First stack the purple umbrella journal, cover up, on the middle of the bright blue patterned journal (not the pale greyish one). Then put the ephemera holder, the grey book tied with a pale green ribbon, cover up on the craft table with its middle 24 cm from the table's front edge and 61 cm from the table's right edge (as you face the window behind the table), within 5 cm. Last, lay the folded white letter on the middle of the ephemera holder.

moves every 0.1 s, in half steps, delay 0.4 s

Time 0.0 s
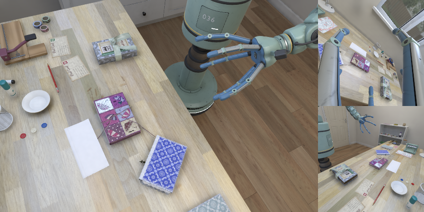C560 R548623352409533476479513597182t500400692i595469692m559581692r441581692l405469692e624557403

hold
R500504500
R500516500e501518503
R500532500e501532503
R500546500e501544498
R500552500e500548496
R500548500e501546498
R500542500e500542500
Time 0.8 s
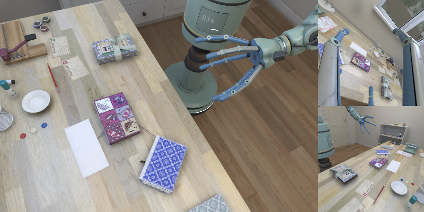C560 R548626352409533476479514597182t500400692i595469692m559581692r441581692l405469692e624558403

R500544500e501544503
R500542500e502542501
hold
Re501504498
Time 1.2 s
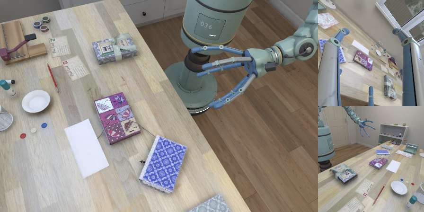C560 R548636352409533476479514597182t500400692i595469692m559581692r441581692l405469692e624568403

R500520500e498520499
R500532500e500536504
R498524499
hold
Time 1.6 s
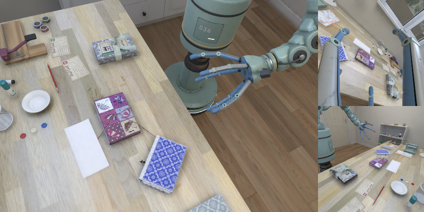C560 R548642352409533476479514597182t500400692i595469692m559581692r441581692l405469692e624576403

hold
R500500500
hold
hold
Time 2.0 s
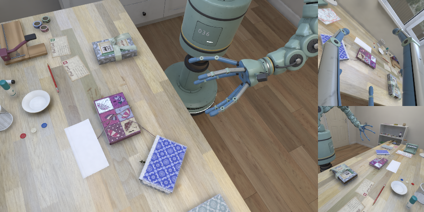C560 R548647352409533476479514597182t500400692i595469692m559581692r441581692l405469692e624580403

Ri502499499l498499499
Ri511496496l489496496
Ri525492488l475492488
Ri530490484l470490484
Ri522493486l478493486
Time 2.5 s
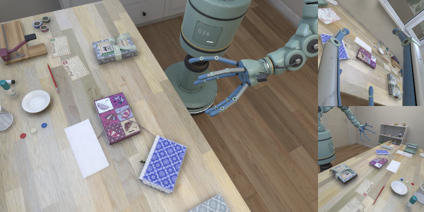C560 R548647352409533476479514597182t500400692i595469692m559581692r441581692l405469692e624580403

Ri518494486l482494486
Ri512496489l488496489
hold
hold
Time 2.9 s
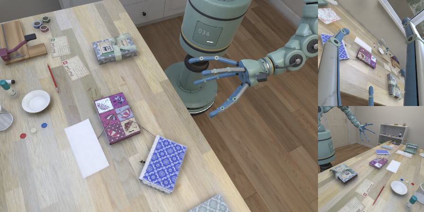C560 R548647352409533476479514597182t500400691i623460678m559581692r441581692l377460678e624580403

R480508500496504489500
R457516498490510478500
R435522497486518467500
R422524497482522461500
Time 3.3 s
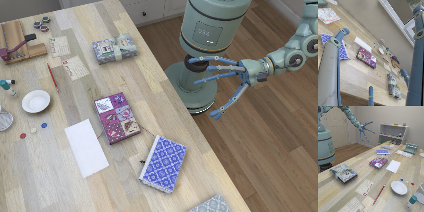C560 R548647352409533476479514597182t500400692i638455666m559581692r441581692l363455666e624580403

R410528499480526456500
R402530504480530453500
R401534505478532452500
R398534511478532452500
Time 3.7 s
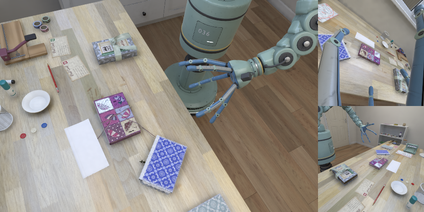C560 R538652352414547482492523597182t500400691i638455665m559581692r441581692l362455665e615576400

R399536515475532453500
R398536522473534457500
R401538525473534459500
R400536527473536459500
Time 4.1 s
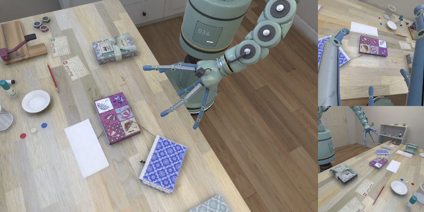C560 R519660353431571491524535591182t500400691i638455665m559581692r441581692l362455665e587566395

R400536531478538457500
R403540535484536458500
R414544534491532463500e400558516
R428548529495528467500e413568498
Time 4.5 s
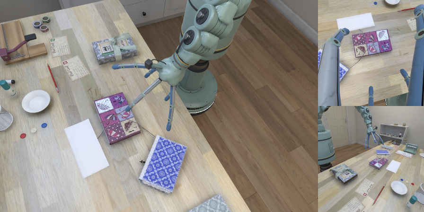C560 R499669356454589492557537573182t500400691i638455665m559581692r441581692l362455665e554564398

R446552517500522471500e426578488
R464558508506514476500e437588484
R479562503508508482500e451596482
R492558499508504486500e467596485
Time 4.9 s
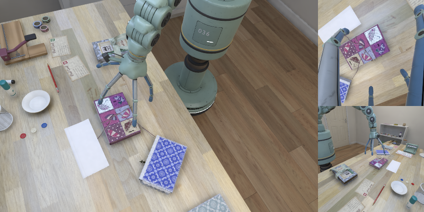C560 R481677363481598491583521551182t500400691i638455665m559581692r441581692l362455665e527573405

R499544497506500492500
R498524499
R500508500500500500500
hold
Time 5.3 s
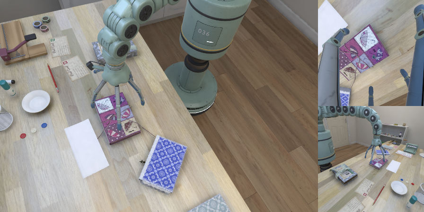C560 R475689365498600498590503543182t500400691i638455665m559581692r441581692l362455665e513592401

R500502500
hold
R499504497498500499500
R495508496496500498500
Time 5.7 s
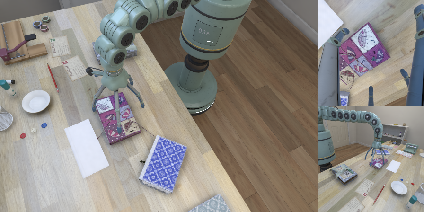C560 R475694365500600500590500543182t500400691i638455665m559581692r441581692l362455665e511603400

R493510497496500498500
R494510495496500500500
R493508492496500500500e489498506
R494506493494500499500
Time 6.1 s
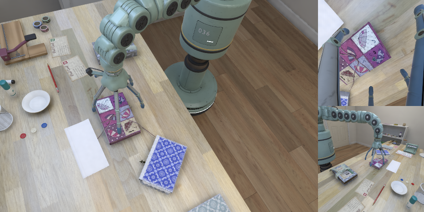C560 R475694365501600499590500543182t500400691i638455665m559581692r441581692l362455665e510603400

R496510498
R500510500
R498512499
R500512500
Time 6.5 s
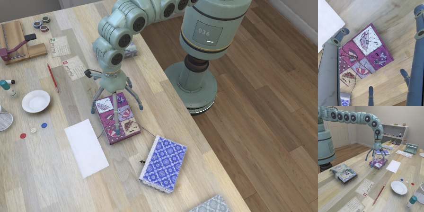C560 R473696363501600496590501543182t500400691i638455665m559581692r441581692l362455665e508605401

R500512500
R500510500e495504502
R500512500
R500510500e493502506
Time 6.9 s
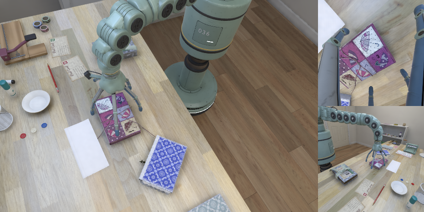C560 R473699363502600495590501543182t500400691i638455665m559581692r441581692l362455665e507607402

R498508499
R497514501
R502514501
R500508500
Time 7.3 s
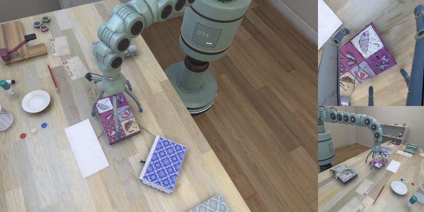C560 R473701363502600495590501544182t500400691i638455665m559581692r441581692l362455665e507608403

R500510500
R500500500
hold
hold
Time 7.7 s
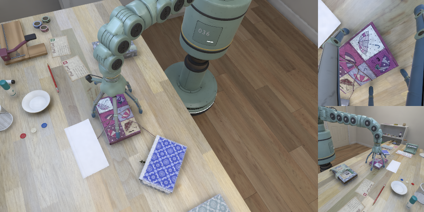C560 R473703363502600495590501543182t500400691i638455665m559581691r441581692l362455665e506610403

hold
hold
hold
Rt500501500m499499500
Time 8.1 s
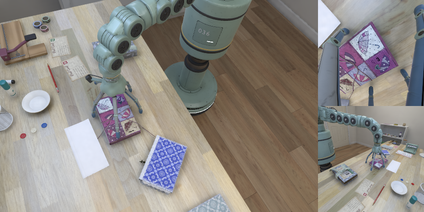C560 R473703363502600495590500543182t500400691i638455665m559581691r441581692l362455665e506610403

Rt500505500m497496500r503496500
Rt500505500
Rt500504500m497495501r503496500
Rt500504501i499500501m496495502r502497501l501500501
Rt500520504i497501503m488484505r511485504l503501503
Rt500536505i493502506m479472506r519474506l506502506
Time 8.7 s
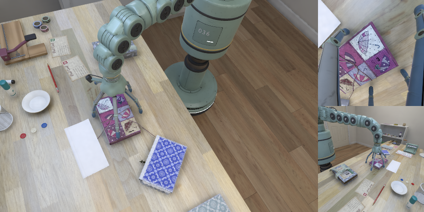C560 R473703363502600495590501543182t500403692i638455665m558579691r443578692l362455665e506609403

Rt500537503i491503507m478469505r520473504l509503507
Rt500483496i503499497m505507497r491513496l497499498
Rt500475494i506498496m509513496r486519494l494498495
Rt500492497m502502498r495507497l494498495
R498502499t500529501i496501504m486480502r514480501l505501504
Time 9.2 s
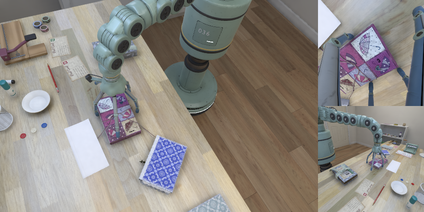C560 R473703363502600495590500543148t500422695i635456668m550569694r455563696l365456668e506610403

Rt500553500i491503508m472462502r528461502l509503508
Rt500549496i491503508m471460500r527463499l509503507
R499502497t500543495i491503507m474465498r522469497l509503507
Rt500544494i491503507m475466498r522470497l509503507
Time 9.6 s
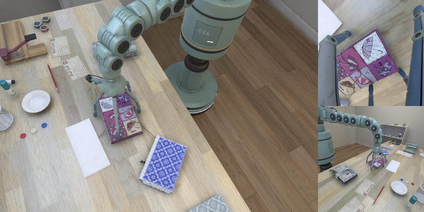C560 R473703363502600496590500543172t500407691i638455666m554574692r446574692l362455666e506610403

Rt500546493i491503507m475466497r522469496l509503506
Rt500549492i490503506m474464496r523468495l510503506
Rt500552492i493502504m473463496r524466495l510503506
Rt500554491i497501502m473462495r525465494l510503506
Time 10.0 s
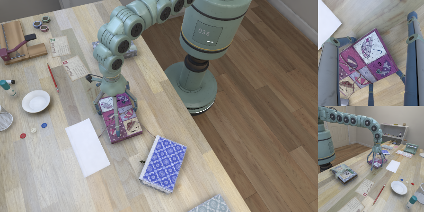C560 R473703363502600496590500543133t500427693i628458675m544561693r459556693l373459675e506610403

Rt500555491i493502504m472462495r526465494
hold
Rt500557490i497501501m472462494r526465493l510503506
Ri498501501
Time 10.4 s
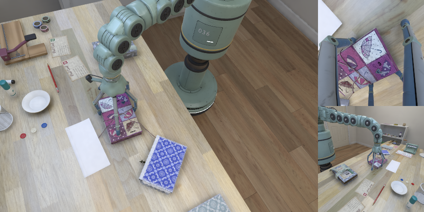C560 R473703363502600495590500543129t500427692i615463683m542558692r461554692l379461679e506610403

Rt500558489i497501501m473462494r526465493
hold
Rt500559489i496501501m473463494r526465493l510503506
Rt500560489i496501501
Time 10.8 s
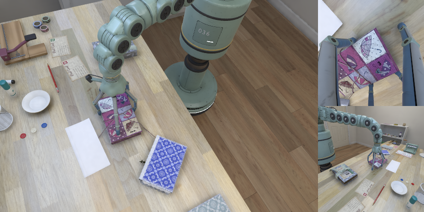C560 R473703363502600495590501543125t500426692i609465687m540555691r462552692l380461680e506609403

hold
hold
hold
hold
